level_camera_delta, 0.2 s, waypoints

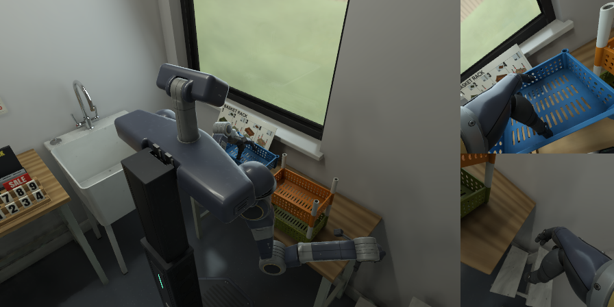R 466 1006 620, 0 100 0, 72 0 70, 76, tips 15 1 125, 24 92 126, 6 92 125, -10 40 66, -21 39 59. L 53 915 1145, 9 99 -7, -67 1 -74, 96, tips 13 17 121, 23 -119 118, 5 -124 121, -10 -40 66, -21 -39 59. Base. Camera 1138, -2 62 79, 100 3 0

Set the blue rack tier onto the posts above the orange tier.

R500500500500499500499t500500500i500500500m500500500r500500501l500500501 L502452498500500501499t502513493i500501500m499489494r500500499l500500500 B500500500
